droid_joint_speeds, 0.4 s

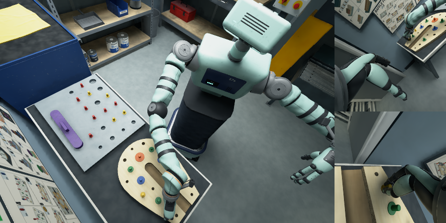R joints 78 18 -43 52 55 -73 51, 714 -37 44, 0 0 -100, 98 21 0, 4, tips 13 28 105, 18 44 106, 4 45 105. L joints 50 79 8 119 130 -118 61, 458 307 322, 0 0 -100, -91 42 0, 81, tips 13 10 103, 18 -89 104, 3 -90 105. Torso joints 155. Base. Camera 743 -134 794, -54 -8 -84, -34 93 13

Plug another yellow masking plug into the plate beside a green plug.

[0.00, 0.02, 0.01, 0.06, 0.01, -0.06, 0.04, 1.00, -0.003, -0.007, 0.002, -0.001, 0.003, 0.002, 0.000, 0.004, 0.002, -0.02, 0.01, 0.02, 0.01, 0.01, 0.00, 0.00, 0.00, 0.000, 0.000, 0.000, 0.000, 0.000, 0.000, 0.000, 0.000, 0.000, 0.001, 0.000, 0.000, 0.000]
